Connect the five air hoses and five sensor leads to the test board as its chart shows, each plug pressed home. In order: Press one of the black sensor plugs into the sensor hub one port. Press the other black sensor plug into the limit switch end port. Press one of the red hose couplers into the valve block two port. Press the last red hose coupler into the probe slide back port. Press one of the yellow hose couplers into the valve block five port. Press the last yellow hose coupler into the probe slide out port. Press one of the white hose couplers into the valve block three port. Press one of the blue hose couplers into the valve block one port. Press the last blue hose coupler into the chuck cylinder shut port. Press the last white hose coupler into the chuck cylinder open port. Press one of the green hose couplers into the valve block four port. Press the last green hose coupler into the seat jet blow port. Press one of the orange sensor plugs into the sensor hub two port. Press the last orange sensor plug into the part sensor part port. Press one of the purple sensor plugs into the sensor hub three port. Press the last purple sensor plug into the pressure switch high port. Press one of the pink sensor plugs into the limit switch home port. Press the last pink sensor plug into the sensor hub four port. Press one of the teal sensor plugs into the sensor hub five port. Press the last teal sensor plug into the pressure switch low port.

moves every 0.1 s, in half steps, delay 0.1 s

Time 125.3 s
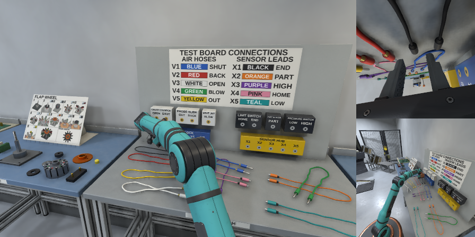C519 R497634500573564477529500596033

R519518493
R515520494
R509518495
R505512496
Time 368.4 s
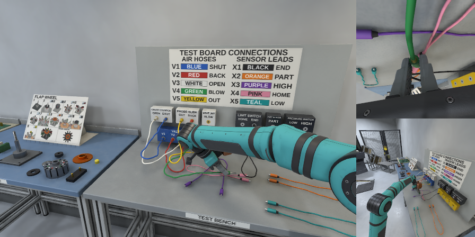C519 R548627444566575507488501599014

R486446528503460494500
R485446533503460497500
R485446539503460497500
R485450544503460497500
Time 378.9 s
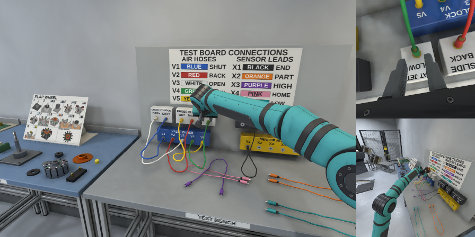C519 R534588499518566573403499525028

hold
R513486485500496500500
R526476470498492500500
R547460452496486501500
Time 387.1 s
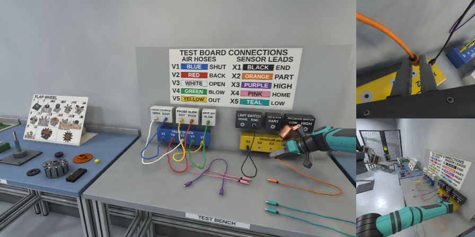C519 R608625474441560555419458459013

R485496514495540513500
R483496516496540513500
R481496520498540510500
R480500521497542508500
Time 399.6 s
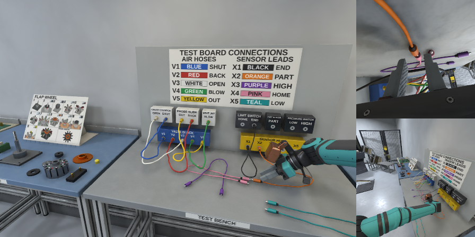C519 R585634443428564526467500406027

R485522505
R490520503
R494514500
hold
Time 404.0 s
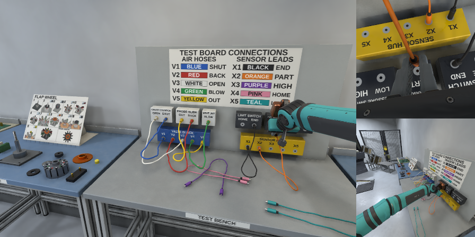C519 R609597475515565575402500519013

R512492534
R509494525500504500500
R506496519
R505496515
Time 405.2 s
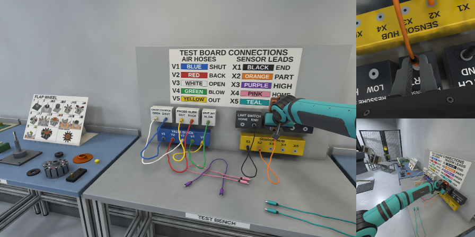C519 R612596485519565574403500526013

hold
hold
hold
hold
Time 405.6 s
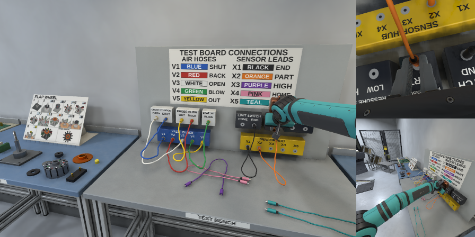C519 R612596485519565574403500526013

R502496498
R504496501
R505494503
R505496505
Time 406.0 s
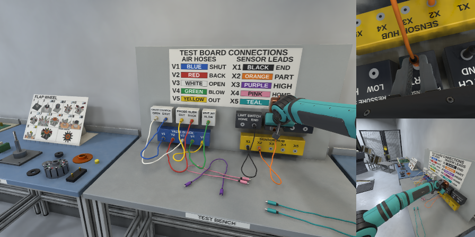C519 R612596486519565574403500526013

R503496505
R503498505
R503496505
R503496505
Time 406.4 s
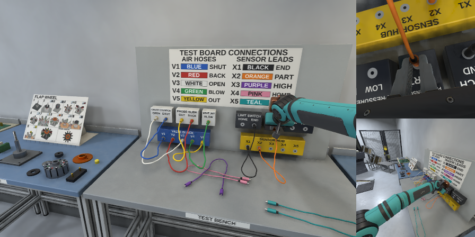C519 R613596487519565574403500526013

R503496503
R503498505
R503496505
R504496507
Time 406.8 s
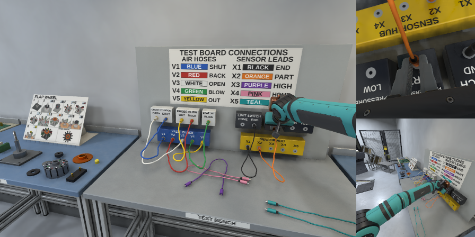C519 R613596488519565574403500525013

R504496507
R504496507
R504496507
R504496507
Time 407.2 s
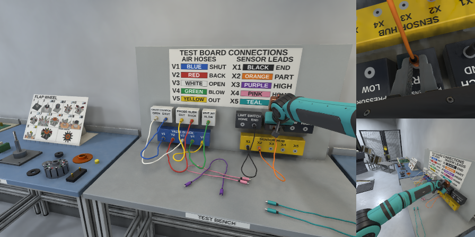C519 R613596489519565573403500526013

R504496507
R504496509
hold
R504496507
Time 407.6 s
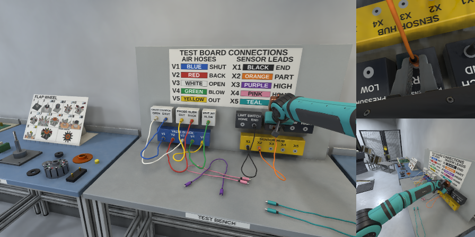C519 R613596490519565573403500526013

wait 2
R503496503
R502494502
R502494500
R501496496
hold
R501496494
R501494494
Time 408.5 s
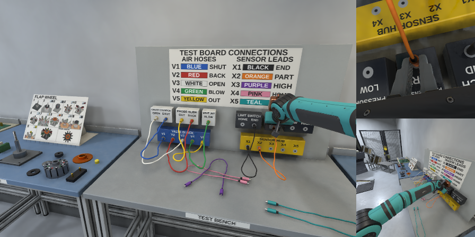C519 R613596490519565574403500526013

R500494492
hold
hold
R502496498
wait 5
R499496496500500500515
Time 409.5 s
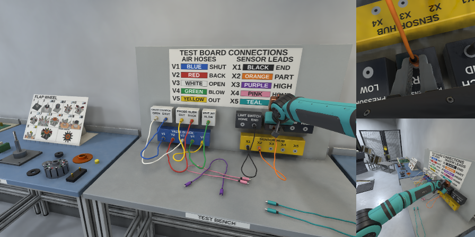C519 R613596490519565574403500526013

hold
R502496498
hold
hold
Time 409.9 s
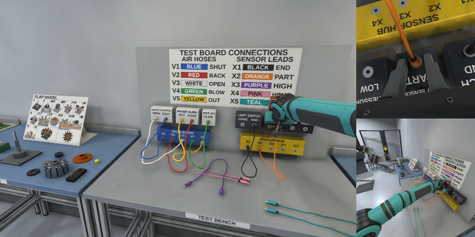C519 R613596490519565574403500526028

hold
R499496494
R497492488
R497486478
R495476468
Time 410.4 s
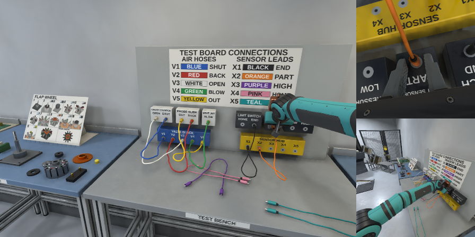C519 R613595489519565574403500526028

R493468459
R490462453
R491466459
R494480475
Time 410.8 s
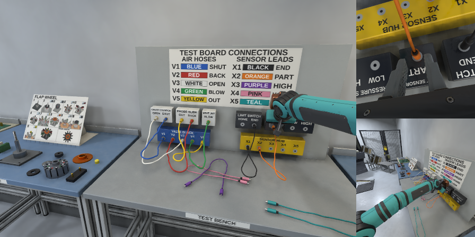C519 R612591483520565574403500526028

hold
hold
hold
hold
hold
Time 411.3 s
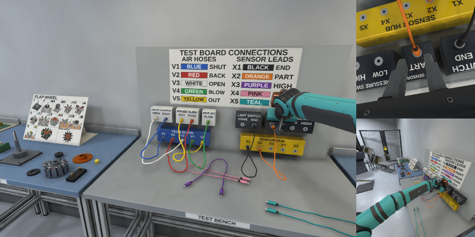C519 R611589480519565574403500526028

R490490492500492500500
R478482484500484500500
R461472471498472500500
R453468464496464499500
R444464461496460501500
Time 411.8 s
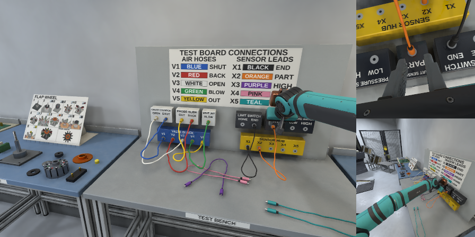C519 R608587478513565575402500517028

R441466460496458500500
R438470463496458500500
R434476462494458500500
R434484464494458501500
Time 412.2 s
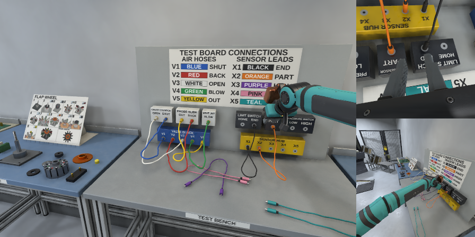C519 R597581471495567574400501493028

R435490464494458501500
R437494464494458500500
R436496463496458501500
R435498464496456500500
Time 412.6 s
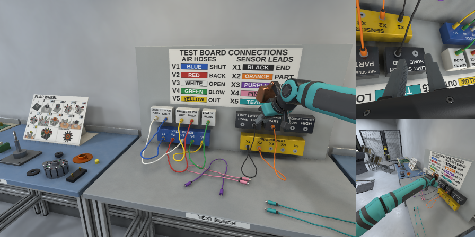C519 R586579465477570568405501468028

R436500466497456501500
R438500468498456499500
R438502470498458499500
R439502472498458499500
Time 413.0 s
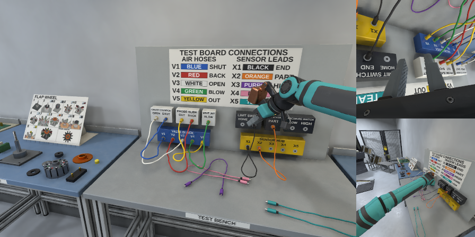C519 R573579459459571557419501441028

R438504474497458500500
R437506476499456501500
R436508475499456501500
R437506473500458500500
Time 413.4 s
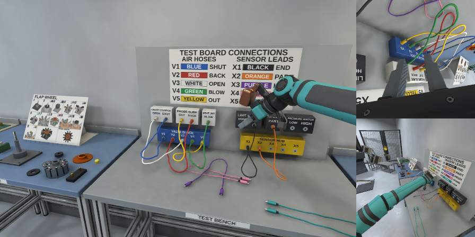C519 R563580455448572546434501425028

R439506472500458500500
R439506474498458501500
R440508477498456501500
R439508477498456501500
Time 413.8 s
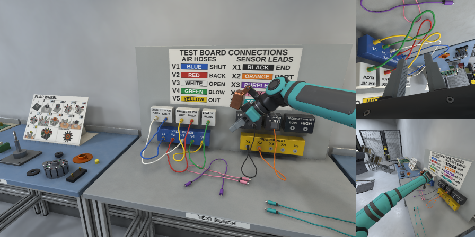C519 R550582450437572529459501409028

R438510476498458501500
R434514473498458501500
R433520474498458500500
R429526471498458500500
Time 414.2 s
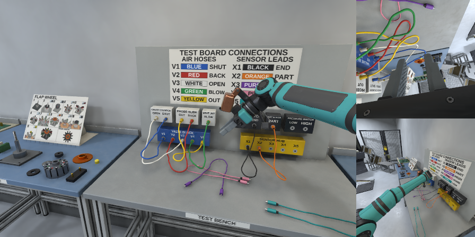C519 R540584447432572514480501402028

R429528468500458502500
R431532472500458502500
R435536476500456502500
R438544479498458502500
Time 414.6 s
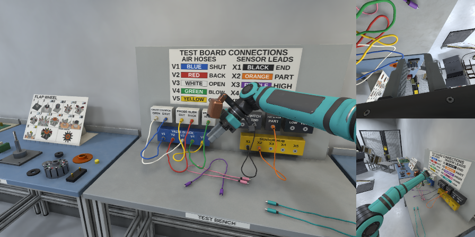C519 R526590442431572494509501400028

R441548478498458502500
R446552479500458502500
R450558480499458502500
R456568485499458502500
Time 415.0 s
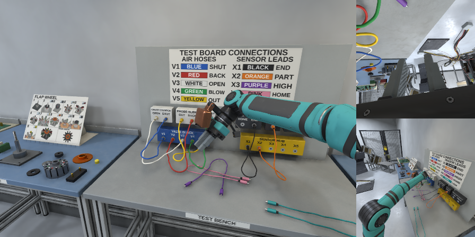C519 R515600438435572476535500406028

R462576491499460502500
R471590498499462502500
R479600503498468503503
R488598504496476502500
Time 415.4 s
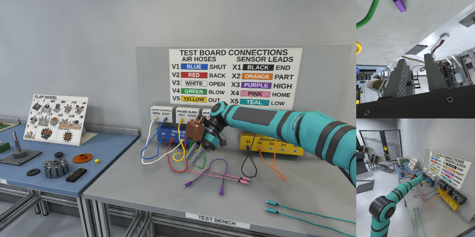C519 R508614437442571460557501418028

R493584502497482500497
R500560500500488500500
R501544499500492500500
R501524499
